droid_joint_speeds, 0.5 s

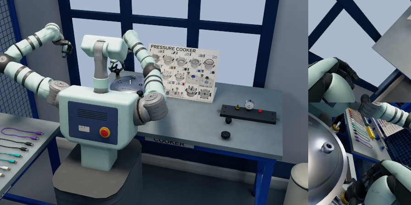R joints 105 7 -37 38 151 -135 -27, 506 109 1034, -1 1 -100, -74 67 2, 20, tips 14 16 90, 14 60 92, 5 37 62. L joints 90 110 -51 115 124 -88 60, 464 379 1116, 0 0 -100, -100 0 0, 18, tips 14 -18 91, 14 -60 92, 5 -37 63. Torso joints 180. Base. Camera -1153 -607 1924, 82 25 -52, 28 -96 -1

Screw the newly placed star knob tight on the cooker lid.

[-0.39, 0.47, -0.11, 1.34, -1.20, 1.21, 1.44, 0.95, 0.002, 0.015, -0.004, 0.003, -0.010, -0.005, 0.000, 0.000, -0.007, 0.00, 0.01, 0.00, 0.00, 0.00, 0.00, -0.01, 0.78, 0.000, 0.000, 0.000, 0.000, 0.000, 0.000, 0.000, 0.000, 0.000, -0.001, 0.000, 0.000, 0.000]
